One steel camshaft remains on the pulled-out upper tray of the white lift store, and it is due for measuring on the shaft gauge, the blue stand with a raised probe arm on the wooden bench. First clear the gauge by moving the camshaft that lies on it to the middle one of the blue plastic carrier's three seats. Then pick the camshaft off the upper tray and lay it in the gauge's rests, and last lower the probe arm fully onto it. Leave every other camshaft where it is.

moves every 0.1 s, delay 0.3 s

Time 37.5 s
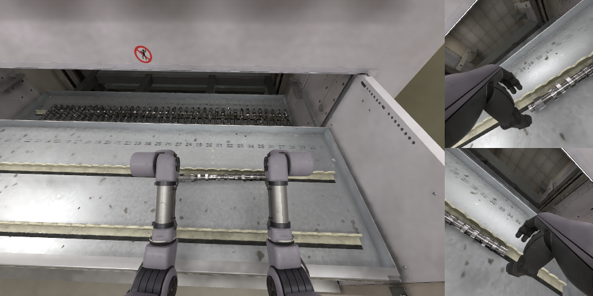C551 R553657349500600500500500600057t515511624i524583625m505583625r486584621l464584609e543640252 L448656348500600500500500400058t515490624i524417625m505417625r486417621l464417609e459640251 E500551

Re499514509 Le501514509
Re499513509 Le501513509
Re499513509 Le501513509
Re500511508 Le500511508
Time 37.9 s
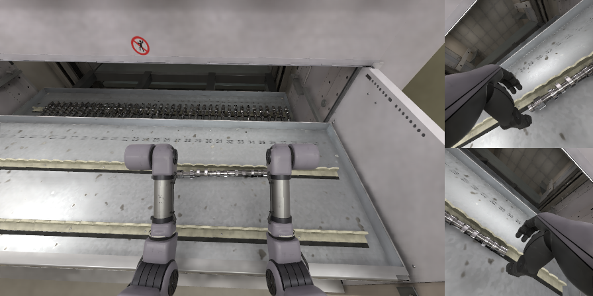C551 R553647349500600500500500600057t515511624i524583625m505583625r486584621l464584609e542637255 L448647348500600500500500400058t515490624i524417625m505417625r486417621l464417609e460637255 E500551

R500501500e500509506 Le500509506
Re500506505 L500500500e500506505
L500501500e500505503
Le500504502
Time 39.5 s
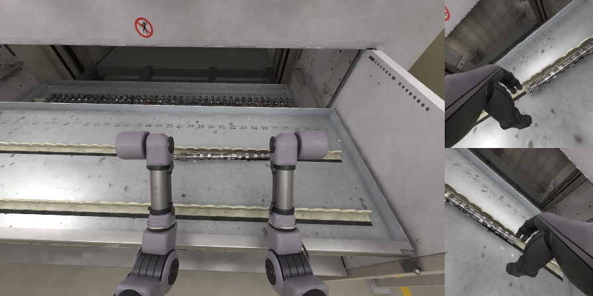C551 R553636349500600500500500600057t515511624i524583625m505583625r486584621l464584609e542633263 L448636348500600500500500400058t515490624i524417625m505417625r486417621l464417609e461634263 E500551

hold
hold
hold
hold
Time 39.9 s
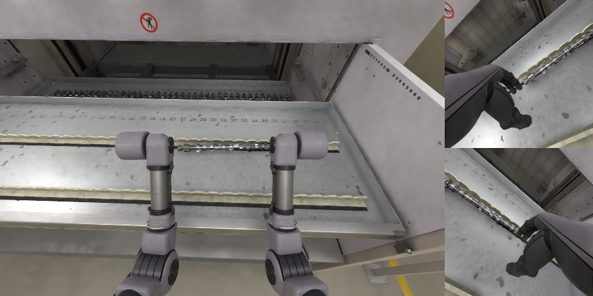C551 R553637348500600500500500600057t515511624i524583625m505583625r486584621l464584609e542633260 L448636348500600500500500400058t515490624i524417625m505417625r486417621l464417609e460634260 E500551

hold
hold
R499504507504500500500t500503500i500497500m500498500r500497500l501497500 L502504508502500500500t500497500i500502500m500502500r500502500l501503500
R497510515508500500500t500506500i499495500m500495500r500495500l501495500 L505509517505500500500t500495500i500505500m500505500r500505500l501504500
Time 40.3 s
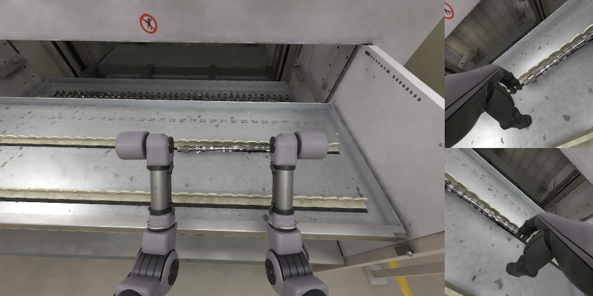C551 R553636349500600500500500600057t515511624i524583625m505583625r486584621l464584609e542634260 L448636348500600500500500400058t515490624i524417625m505417625r486417621l464417609e460634260 E500551

R495516523513500500500i499495500m500495500r500495500l501495500 L507514527508500500500
R494520529516499500500t500504500i500495500m500495500r500495500l501495500 L509516532510499500500t500493500m500501500
R493524532518499500500t500504500i500495500m500495500r500495500l501495500 L510519535511499500500t500499500m500501500
R493523532518499501500t500504500i500496500m500496500r500496500 L511520534512500500500t500497500i500503500m500501500
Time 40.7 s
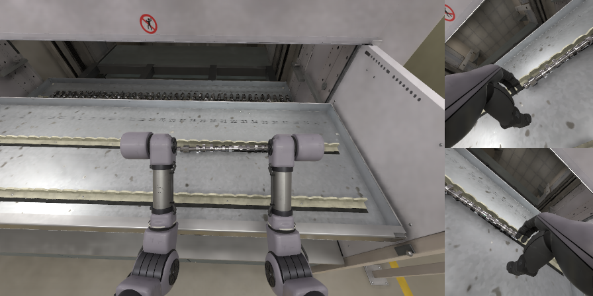C551 R552639353500600507500493600050t515515624i523580625m505580625r486580621l465580609e542634259 L450639353500600505500505400051t515486624i523420625m505420625r486420621l465420609e460633260 E500551

R492523532519500501500i500499500m500499500 L511520534512500500500t500502500i500501500
R493521529518500500500t501510498i500495499m500497499 L510518532511500500500
R494517524514500500500t500501500i500500501m500499500 L508515527509500500500i500499500
R497512518510500500500i500500501 L506512520507500500500i500499500
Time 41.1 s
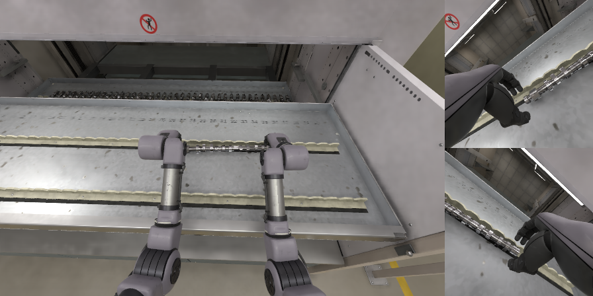C551 R549648367499595531499469595040t515519624i523574625m505574625r487574621l466575609e541638255 L453647368500598519501519402045t515483624i523423625m505421625r486421621l465421609e461633260 E500551

R499506510506500500500 L504506511505499500500
Rt500498500
hold
hold
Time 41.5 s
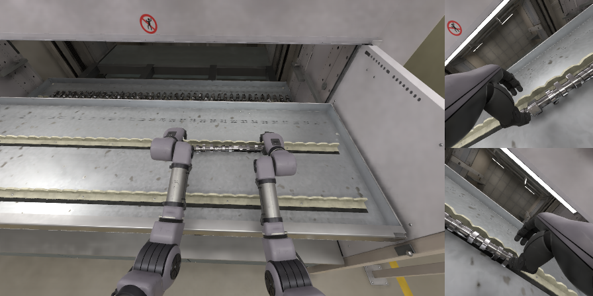C551 R547654377499588547499453588037t515522624i523573626m505573625r487574621l466574609e542639254 L456652379499595530501530405047t515484624i523422625m505422625r486421621l465421609e462630263 E500551

hold
hold
R500500501
hold
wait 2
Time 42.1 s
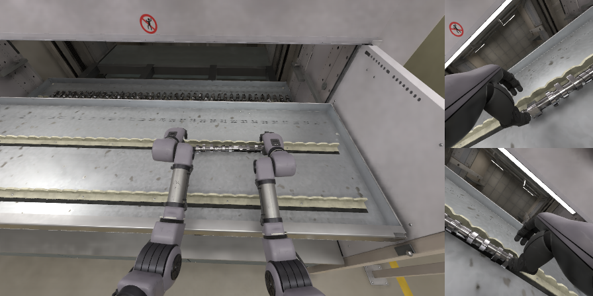C551 R547654377499588548499452588038t515520624i523573626m505573625r487574621l466574609e542639254 L457652379499595531502531405047t515484624i523422625m505422625r486421621l465421609e462631262 E500551

R500508505t500501500i500499499m500499500r500499500l500499500 L499509503499500500500
R500517510499499500500 L499518506498500500500
R499522513498499500500 L499523508497499500500
R499522513498499500500 L500523509497499500500
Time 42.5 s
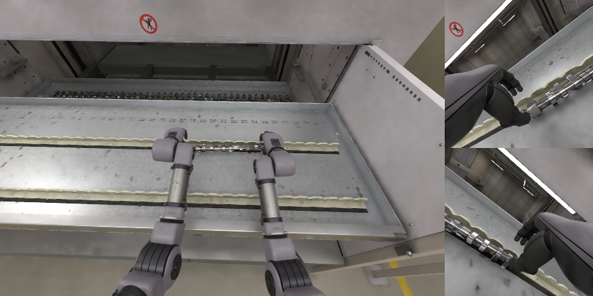C551 R547654378499588548499452588038t515520624i523573626m505573625r487574621l466574609e542639254 L457652379499595531502531405047t515484624i523422625m505422625r486421621l465421609e462631262 E500551

R499519512 L500520508
R499515509499500500500 L501517505498500500500
R499513506 L501514503
R499511505 L501512503
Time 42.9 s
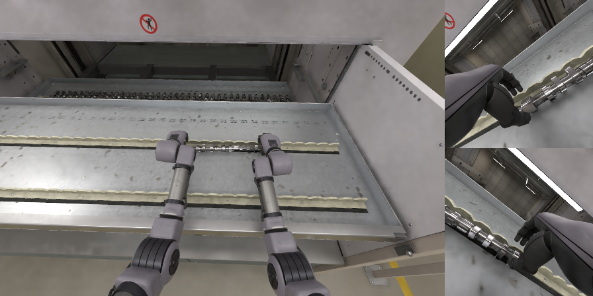C551 R547662382499589546498454589036t515521624i523572625m505572625r487573621l466574609e543635259 L456661382499596527503527404047t515484624i523422625m505422625r486421621l465421609e461628265 E500551

R500510505 L500512503
R500509505t500501500m500498500r500499500l500498500 L500511503t500498500i500502500m500501500r500502500l500502500
R500506504t500504500i500497500m500495500r500496500l501495500 L500507502t500495500i500505500m500505500r500505500l501505500
R500506502t500504500m500495500r500496500l501495500 L500503501l501505500
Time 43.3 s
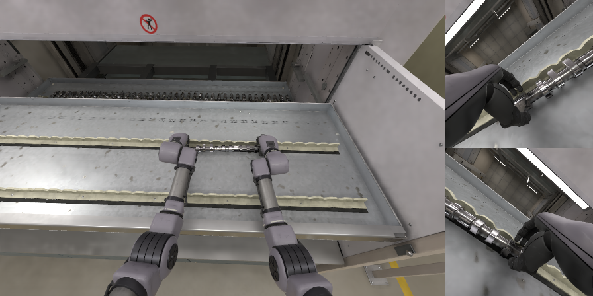C551 R547668386499589545498455589036t515521624i523572625m505572625r487573621l466574609e544632262 L457667384499597525503526403047t515484624i523422625m505422625r486421621l465421609e460625267 E500551

Ri500497500m500495500r500496500l501495500 L500502500t500496500i500505500m500504500r500505500l501505500
Rt500502501i500497501m500500499r500496500l501495500 Lt500496500i500505500m500504500r500505500l501505500
Rt500497501i500497501m500501500r500496500l501495500 Lt500496500i500501500m500505500r500505500l501505500
Ri500495500r500496500l501495500 Lt500496500m500499500r500505500l501505500
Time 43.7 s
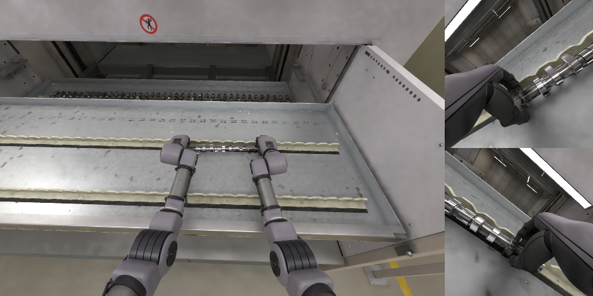C551 R547670387499589546498454589028t515526624i523570625m505568625r487570621l467569609e545630264 L457670385499597526503526403040t515481624i523426625m505426625r487425622l466425609e459624268 E500551

Ri499493499r500499500l501495500 Lt501489498i499508498m500503499
Rt500504499i500496499m500499500l500499500 Lt502476493i499515496m500507498
Rt501518495i499491497m500496499r500498500l500499500 Lt503467488i498520495m500511497r500505499
Rt503531489i499485495m500493498r500497499 Li498519495
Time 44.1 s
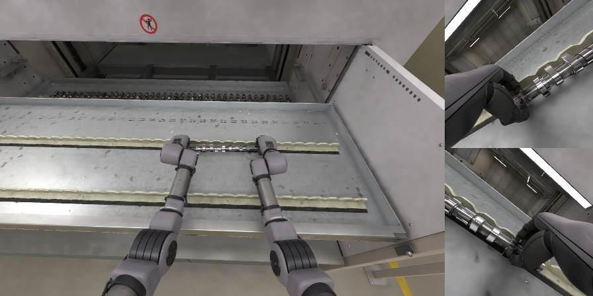C551 R547670388499589546498454589025t515527624i522566626m505568625r488565622l469563609e545630264 L457671385499597526503526403036t515478625i523427626m505427625r487432622l467432609e459624268 E500551

Rt503533487i499483494m500492497r500495499l500497499 Lt504468488i498521494m500511497r500506498l500502500
Ri499483494m500490496l500496499
Rt503531486m500489496l500496499 L499498501
Rr500495499l500497499 L499497502t504469488l500502500
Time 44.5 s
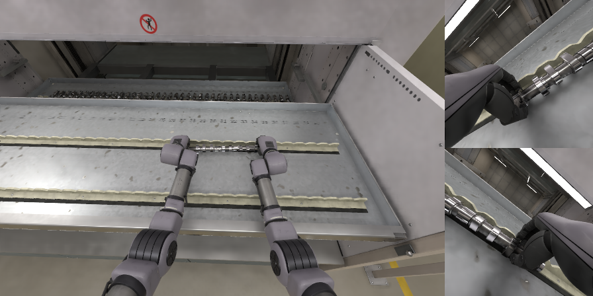C551 R547670388499589546498454589020t516530624i522564625m505567625r488565622l468564610e545630264 L457671384499597525503525403030t515474624i523429625m505429625r487432622l468433609e459624269 E500551

hold
hold
Rl500498500
hold
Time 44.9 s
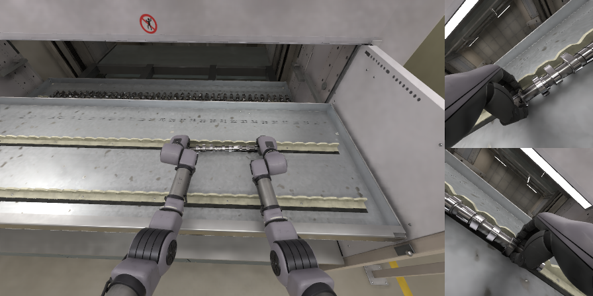C551 R547670387499589546497454589019t516531624i522563625m505567625r488564622l468564609e545630264 L457671385499597525502525403029t515474624i523430625m505430625r487433621l468434609e459624269 E500551

R499499499 L499494500
R499493497 L499488499
R499485496500500501500 L500480497
R500475495 L500474496
R500465496500500500500 L500469494499500499500
R500458494497500500500 L499460493497500499500t505467488i499518495r500503499l499502500
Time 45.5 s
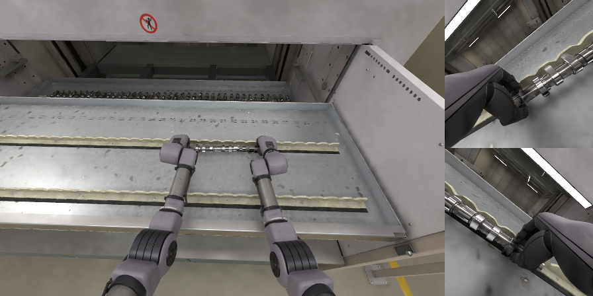C551 R547670386499589545498455589019t516531624i522563625m505567625r488564622l468564609e545631264 L457669384499597525502525403030t515475624i522431625m505430625r487433621l468434609e459624269 E500551

R499459492493500500500 L498461493492500500500
R498464491488501499500 L498467494487501500500
R498469491485501499500t502532486i499486495r500495498l500498500 L499472495484501500500
R498469491484501499500 L498472495483501499500l499502500
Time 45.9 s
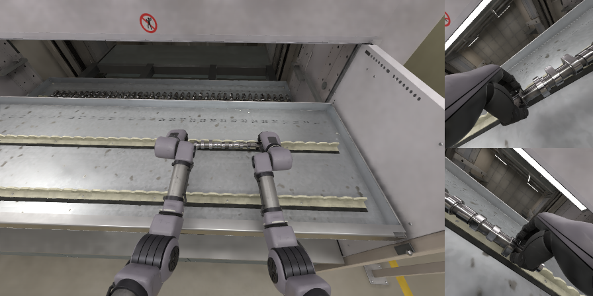C551 R546656382499592540498460592019t516530624i522562625m505566625r488563622l469563609e543633261 L456655380499598520502520402029t515475624i522431625m505430625r487433621l468434609e461625267 E500551

R499471492485501499500 L499475495484501499500l499502500
R499475493487501500500 L498478496487501500500l499502499
R499482496491501500500 L498483498491500500500l499502499
R499489499 L499490500l499502500
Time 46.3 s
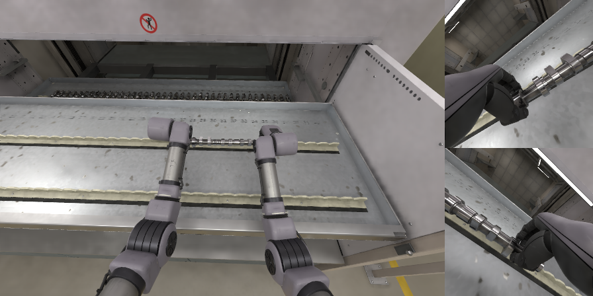C551 R546647377500598522499478598019t516530624i522562625m505567625r488563621l469563609e541628265 L456647376500600500500500400029t515475624i522431625m505430625r487433621l468434610e460618273 E500551

R500494501 Ll499501500
L500496501499500500500l499501500
Ll499502500
Rt501532486l500497499 Ll499502500
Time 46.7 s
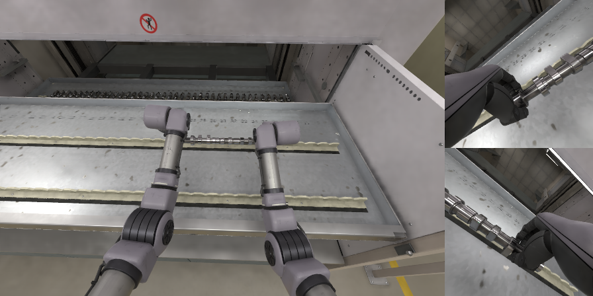C551 R545643374501599511500489599019t516530624i522562625m505567625r488563621l469563609e541623269 L455643374500599489500489401029t515475624i522431625m505430625r487433621l468434609e459610277 E500551

Ll499502500
Rl499498500 Ll499502500
R500495504 Ll499502500
Ll499502500
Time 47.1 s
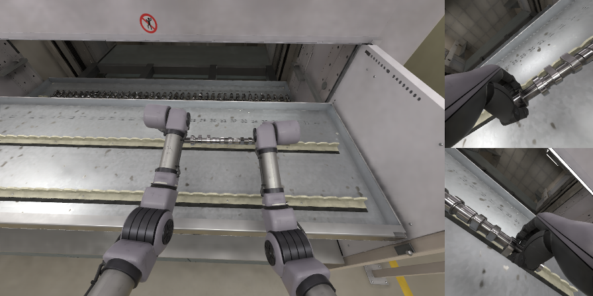C551 R545643374501599511499489599019t516530624i522562625m505567625r488563621l469562609e541623269 L455643374500599489499489401029t515475624i522431625m505430625r487433621l468434609e459610278 E500551

Rl499497499 Ll499502500
Ll499502500
Rl499498500 Ll499502500
Rl499499500 Lr500503500l499503499
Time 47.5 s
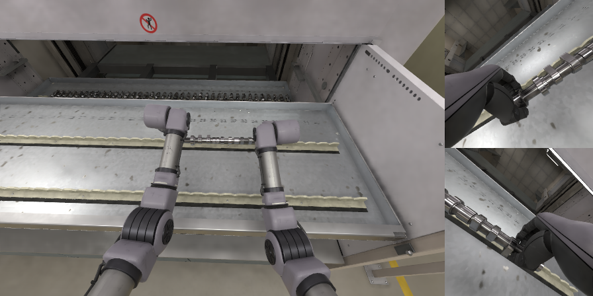C551 R545643375501599511499489599019t515530624i522562625m505567625r488563621l469563609e541623270 L455643374500599489499489401029t515475624i522431626m505430625r487433621l468434609e459610278 E500551

Rl499498500 Ll499502499 B500501503
Rl499498500 Ll498502500 B498504510
Rl499498500 Lr500504499l498501500 B495507517
Rl499497499 Lr500505499l498501500 B492510525
R499496501l499497499 Li499519494l498502500 B490512532
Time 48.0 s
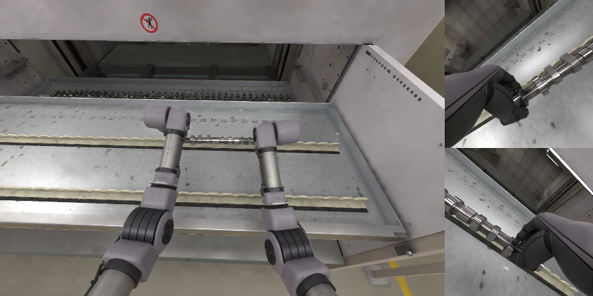C551 R546643375501599511500489599019t515530624i522562625m505567625r488563621l469563609e541623269 L456643374500599489499489401029t515475624i522431626m505430625r487433622l468434609e459610278 E500551

Rl499498500 Ll498501500 B489514538
Rl499499500 Lm500509496l498502500 B487517544
Rl499498500 Ll498502500 B485519550
Ri499487496l499498500 Ll498502500 B482522557
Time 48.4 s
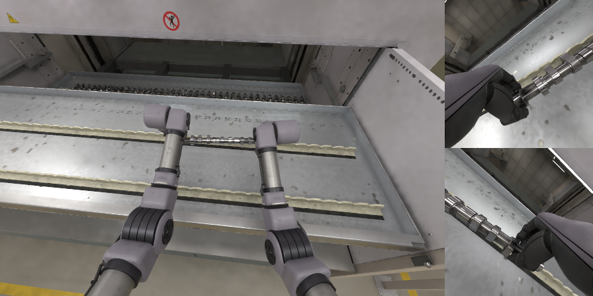C551 R546643375501599511499489599019t515530624i522562625m505567625r488563621l469563609e543623270 L455643374500599489499489401029t515475624i522431625m505430625r487434622l468434609e461610279 E500551

Rl499498500 Ll498502500 B481523562
Rl499497500 Ll498502500 B479525566
Ri499486495l499497499 Ll498502500 B478527571
Rl499497499 Ll498502500 B476529576
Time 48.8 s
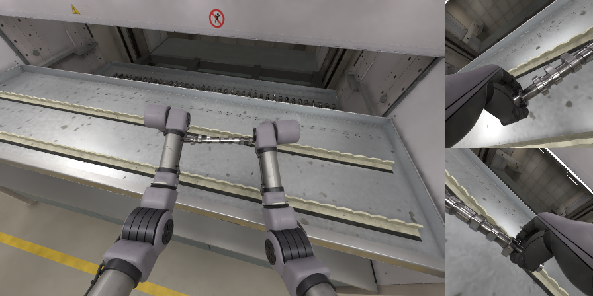C551 R545643375501599511499489599019t515530624i522562625m505567625r488563621l469563609e544623270 L455643374500599489499489401029t515474624i522431625m505430625r488434622l468434609e462610279 E500551

Rl499497499 Lm500509497l498502500 B475529580
Rl498499500 Ll498502500 B474530581
Rl498499500 Ll498502500 B474531583
Rl498499500 Ll498502500 B473531584
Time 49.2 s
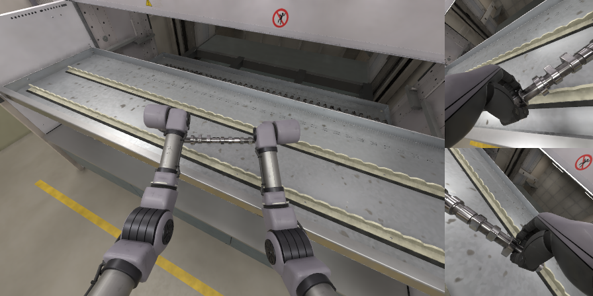C551 R545643375501599511499489599019t515530624i522562625m505567625r488563621l469562609e545623270 L455642374500599489499489401029t515474624i522431625m505430625r488434622l468434609e463610280 E500551

Rl498498500 Ll498502500 B473532587
Rl498498500 Ll498502499 B472532588
Rl498498500 Ll498502499 B472532587
Ri499487495l498498500 Ll498502500 B473532586
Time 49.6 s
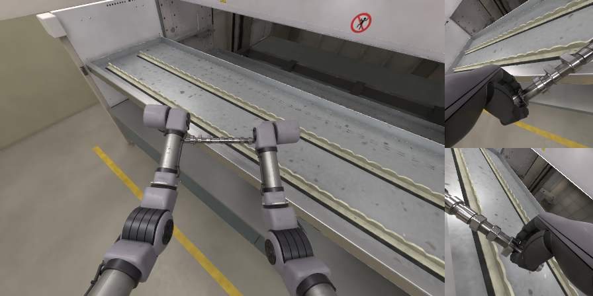C551 R546643375501599511499489599019t515530624i522562625m505567625r488563621l469563609e545623270 L455642374500599489499489401029t515474624i522431625m505430625r488434622l468434609e463610280 E500551

Rl498498500 Ll497501500 B473532585
Rl498498500 Ll497501500 B473531585
Rl498498500 Ll498501500 B475530580
Rl498498500 Ll497501500 B475529579
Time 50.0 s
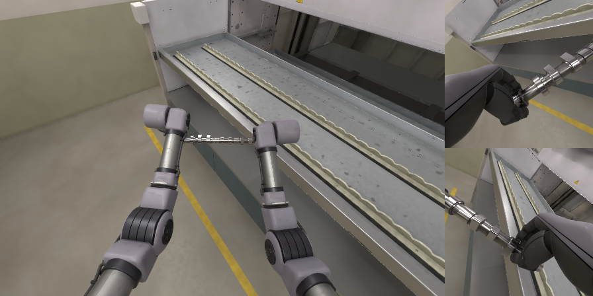C551 R546643375501599511500489599019t515530624i522562625m505567625r488563621l469563609e545623270 L456643374500599489499489401029t515474624i522431625m505430625r488434622l468434609e463610280 E500551

Rl498498499 Ll497501500 B476528575
Rt502532486l498497499 Ll497501500 B478527572
Rm500489495l498498500 Ll497502500 B480525567
Rl498499500 Ll497502500 B481523562
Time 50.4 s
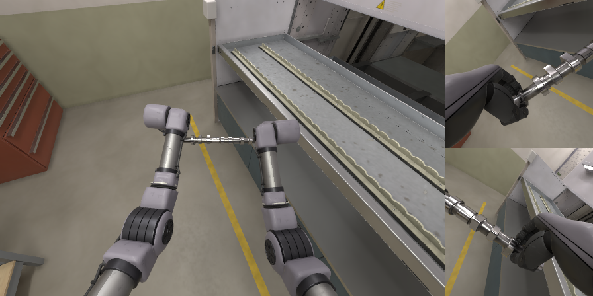C551 R545643375501599511500489599019t515530624i522562625m505567625r488563621l469563609e545623270 L455643374500599489499489401029t515474624i522431625m505430625r488434622l468433609e463610280 E500551

Ri499487496l498499500 Ll497502500 B482521556
Rl498498500 Lr500505499l497501500 B485519550
Rl498499500 Ll497501500 B487517544
Rl498498500 Ll497501500 B489514537
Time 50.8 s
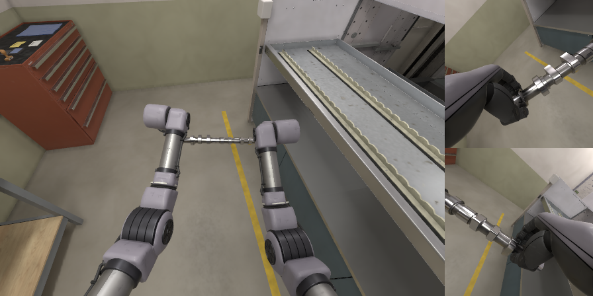C551 R545643375501599511499489599019t515530624i522562625m505567625r488563621l469563609e544623270 L455643374500599489499489401028t515474624i522431625m505430625r488434622l468433609e462610279 E500551

Rl498498500 Ll497502500 B491512530
Rl497498500 Li499518494r500505498l497502500 B493509523
Rl497498500 Ll497502500 B495506517
Rl497498500 Ll497501500 B498503509
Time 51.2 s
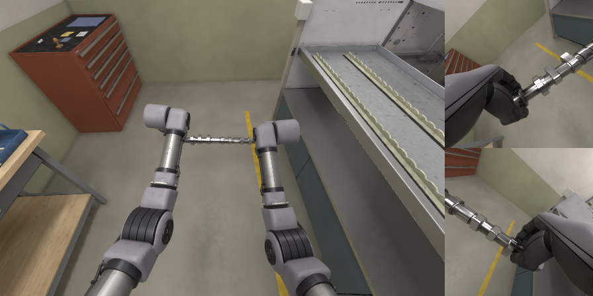C551 R545643375501599511500489599019t515530624i522562625m505567625r488563621l469563609e542623270 L455643374500599489499489401028t515474624i522431625m505430625r488434622l468433609e460610279 E500551

Rl497498500 Ll497501500 B500502504
Rl497498500 Ll497501500 B502502506
Rl497498500 Ll497501500 B505504512
Rl497498499 Ll497501500 B508506520
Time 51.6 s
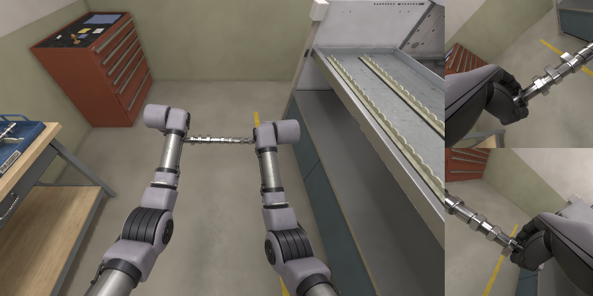C551 R545643375501599511499489599019t515530624i522562625m505567625r488563621l469563609e541623270 L455643374500599488499488401028t515474624i522431625m505430625r488434621l468433609e459610278 E500551

Rl497498499 Ll497502500 B510508527
Rl497498500 Ll497502500 B513511535
Rl497500500 Ll497502500 B516513541
Rl497499500 Ll497501500 B518515547
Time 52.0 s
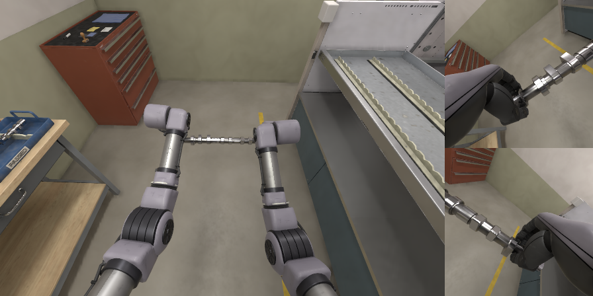C551 R546643375501599511499489599019t515530624i522562625m505567625r488563621l469563609e542623269 L456643374500599488499488401028t515474624i522431625m505430625r488434621l468433609e460610278 E500551

Rl497499500 Ll497501500 B520516553
Rl497499500 Lt504469488l497501500 B522518558
Rl497499500 Ll497501500 B524520564
Rl497499500 Ll497502500 B526522569
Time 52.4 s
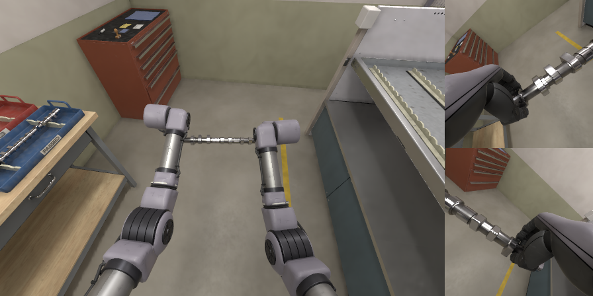C551 R546643375501599511499489599019t515530624i522562625m505567625r488563621l469563609e543623268 L455643374500599489499489401028t515474624i522431625m505430625r488434621l468433609e461610277 E500551

Rl497499500 Ll497502500 B527523572
Rm500488495l497499500 Ll497502500 B529525577
Rl497499500 Ll497501500 B529525579
Rl497499500 Ll497501500 B530526582
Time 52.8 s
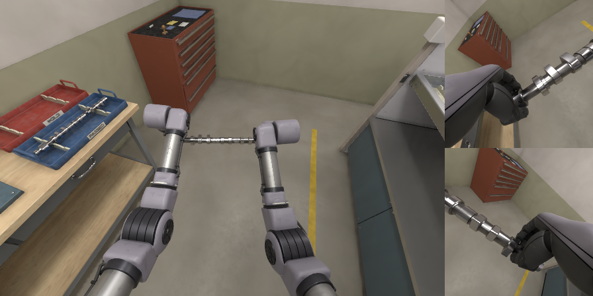C551 R546643375501599511500489599019t515531624i522562625m505567625r488563621l469563609e544623267 L455643374500599489499489401028t515474624i522431625m505430625r488434621l468433609e462610277 E500551

Rl497499500 Ll497502500 B532528586
Rl497499500 Ll497502500 B532528587
Rl496499500 Ll497502500 B533529588
Rl496499500 Ll497502500 B532529588
